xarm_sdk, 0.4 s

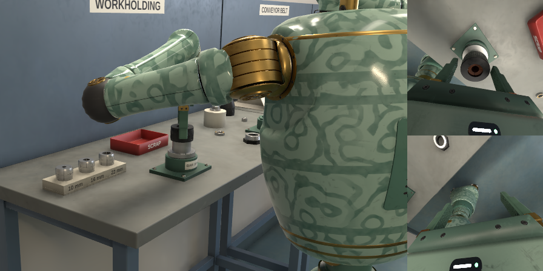R 397 -261 266, 0 0 -100, 0 -100 0, 110. L 421 189 111, 0 -1 -100, 90 -44 0, 76. Base. Camera -648 779 422, 82 -51 -26, -51 -86 4
right.set_servo_cartesian([396.7, -261.0, 266.1, -180.0, 0.1, 0.0])
right.set_gripper_position(850)
left.set_servo_cartesian([420.8, 189.1, 111.5, 180.0, 0.4, 64.1])
left.set_gripper_position(587)
base.move(0.0, 0.0, 0.0)

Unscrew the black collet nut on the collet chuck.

right.set_servo_cartesian([396.5, -260.9, 266.1, -180.0, 0.0, 0.0])
left.set_servo_cartesian([420.2, 188.8, 102.7, 179.9, 0.4, 63.0])
base.move(0.0, -0.3, 0.0)
